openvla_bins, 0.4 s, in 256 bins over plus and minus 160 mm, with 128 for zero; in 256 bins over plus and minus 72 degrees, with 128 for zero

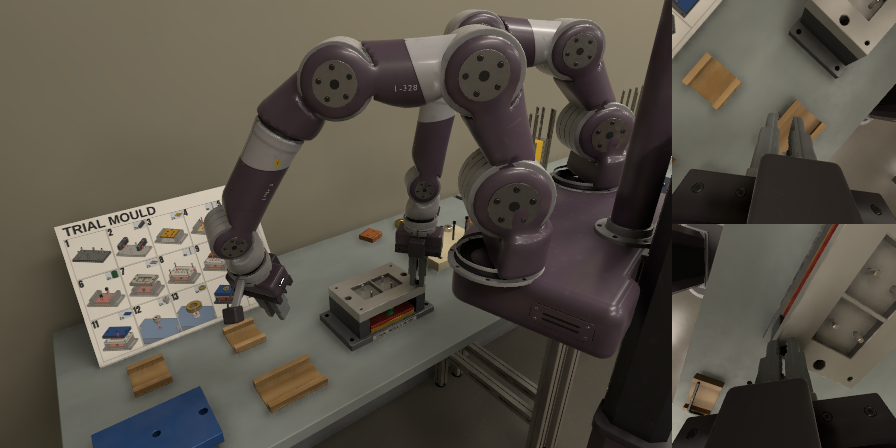R 180 120 978, 4 90 44, -95 -10 30, 9. L -107 156 817, 23 65 73, 90 15 -41, 14. Base. Camera 644, -5 -90 -44

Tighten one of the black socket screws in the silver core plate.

128 128 128 132 203 164 21 128 128 128 128 128 128 39 128 128 128
